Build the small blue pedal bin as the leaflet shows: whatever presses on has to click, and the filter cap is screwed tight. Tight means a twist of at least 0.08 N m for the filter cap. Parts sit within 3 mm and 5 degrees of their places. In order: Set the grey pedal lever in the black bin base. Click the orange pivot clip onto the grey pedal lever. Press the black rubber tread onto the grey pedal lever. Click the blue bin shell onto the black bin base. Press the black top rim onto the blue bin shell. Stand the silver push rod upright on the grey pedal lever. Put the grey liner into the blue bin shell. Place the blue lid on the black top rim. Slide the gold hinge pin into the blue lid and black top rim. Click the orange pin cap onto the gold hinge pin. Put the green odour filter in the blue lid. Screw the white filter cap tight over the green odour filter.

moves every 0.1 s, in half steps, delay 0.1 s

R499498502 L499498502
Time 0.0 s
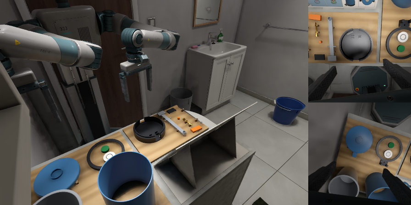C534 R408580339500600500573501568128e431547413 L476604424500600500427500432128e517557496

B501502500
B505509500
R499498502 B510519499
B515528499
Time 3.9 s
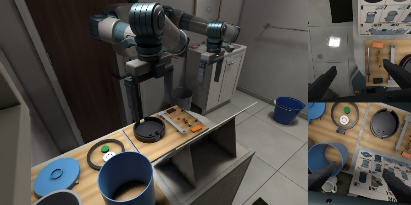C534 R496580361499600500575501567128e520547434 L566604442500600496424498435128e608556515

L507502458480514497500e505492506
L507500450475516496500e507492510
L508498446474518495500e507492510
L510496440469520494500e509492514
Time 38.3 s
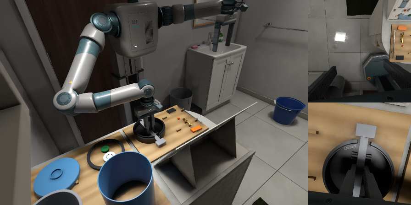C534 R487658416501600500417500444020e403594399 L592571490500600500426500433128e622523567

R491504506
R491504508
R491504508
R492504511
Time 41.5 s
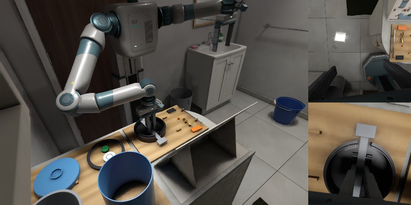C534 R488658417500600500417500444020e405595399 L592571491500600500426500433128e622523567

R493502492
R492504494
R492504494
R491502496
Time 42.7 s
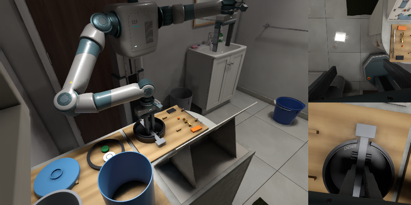C534 R487658416501600500417500444020e403594399 L592571490500600500426500433128e622523567

R494502511500500500500
R496504509500494500500
R497504510
R500504507502496501500
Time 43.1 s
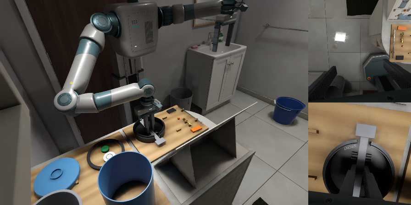C534 R487658417501600499417500445020e403595399 L592571490500600500426500433128e622523567

R501502506502502501500
hold
R499504504
R500504503502504501500
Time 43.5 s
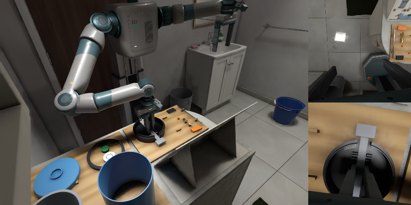C534 R487658417500600500417500445020e404595399 L592571490500600500426500433128e622523567

R500502503500502500500
R500502500500498500500
R498504499500492500500
hold
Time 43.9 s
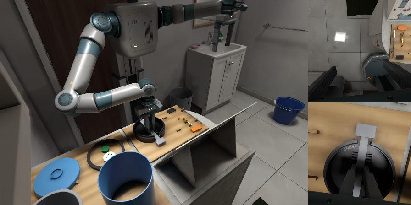C534 R487658417500600499416500446020e404595399 L592571490500600500426500433128e622523567

R497502500502498501500
R497502500502506501500
hold
R496504502500502500500
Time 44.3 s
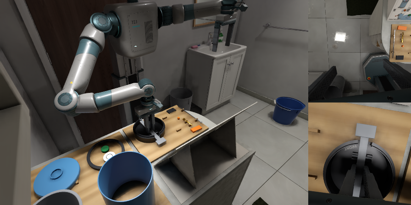C534 R487658417500600500417500444020e404595399 L592571490500600500426500433128e622523567

R494504501500496500500
R496502502500494500500
R496502502500498500500
hold
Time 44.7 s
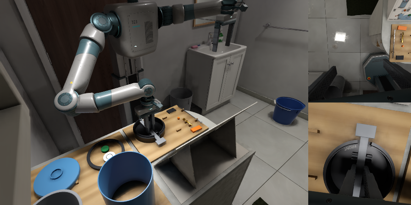C534 R487658417501600500417500444020e404595399 L592571490500600500426500433128e622523567

hold
R498502503502502501500
hold
hold
hold
R499498502500500500500
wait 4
R499498502500500500514
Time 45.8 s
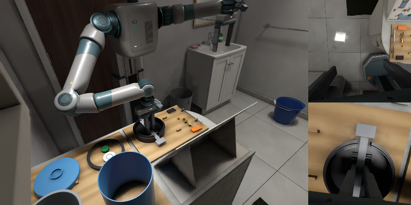C534 R487658417500600500417500444020e404595399 L592571490500600500426500433128e622523567

R499498502500500500513
hold
hold
R497484500
R496458502
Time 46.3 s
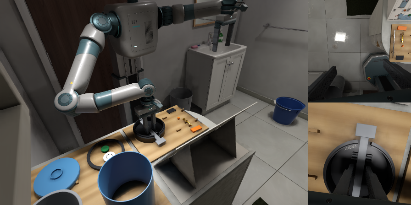C534 R487657417500600500417500444033e404595399 L592571490500600500426500433128e622523567

R513426502500490500500
R543398503500470500500
R583398503500446500500e609448449
R619418505500422500500e643444450
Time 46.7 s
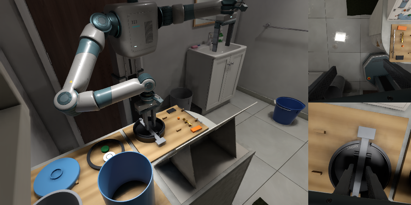C534 R489649417501600500419500441033e407592397 L591571490500600500426501433128e622523567

R644446506502406501500e662436455
R655468507502396501500e667438469
R661484506500392500503e666446486
R664500506498390499500
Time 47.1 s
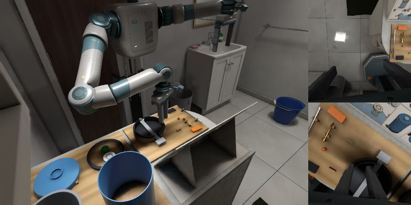C534 R508639418500600501453500412033e429583390 L592571490500600501426501433128e622523567

R664514506500390497496
R659524505500392497500
R645532504500402497500
R619540505500420497500
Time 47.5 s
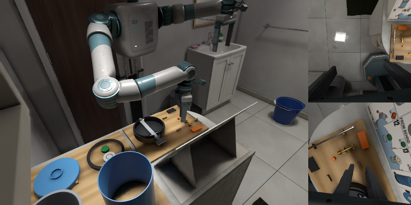C534 R530639419499600501502501400032e454578391 L592571490500600500426501433128e622523567

R586538505500442497500
R550526503500464497500
R522514501
hold
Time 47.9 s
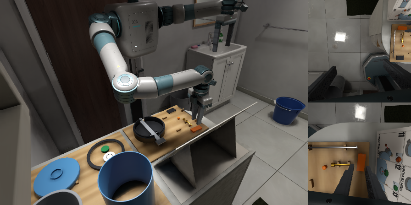C534 R549645419499600501543501410032e468576396 L592571490500600500426500433128e622523567

hold
hold
hold
R497526498500502500503
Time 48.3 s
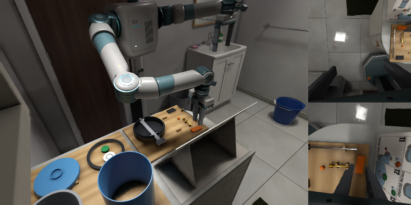C534 R551646420500600500547501412032e469577396 L592571490500600500426500433128e622523567

R498550496498504499500
R496566495
R498562493
R495548496
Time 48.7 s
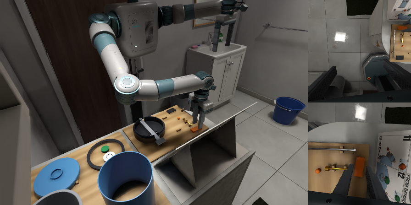C534 R551653419500600500546500411035e469579397 L592571491500600500426500433128e622523567

R496532499
R494518501
hold
R496504502
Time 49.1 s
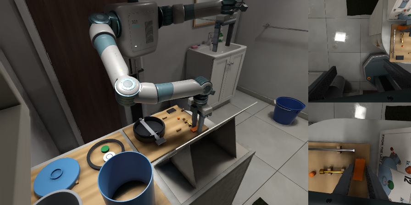C534 R550659419500600500546500411035e468582399 L592571490500600500426500433128e622523567

R496500502500500500466
hold
hold
hold
R497494500
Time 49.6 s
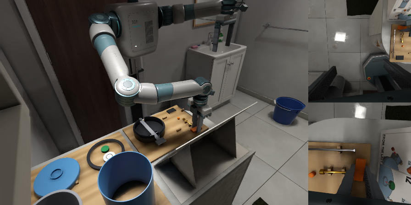C534 R550659419500600500546500411025e468582399 L592571490500600500426500433128e622523567

R490468500
R477438500501498498500
R438414493501496498500
R392406486500494500500
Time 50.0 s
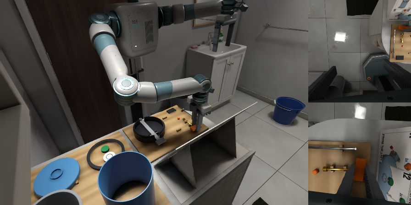C534 R549654419501600500546500411025e467581398 L592571490500600500426500433128e622523567

R350418479502492501500
R323438476502490501500
R309458471502490501500
R306478471500490503500
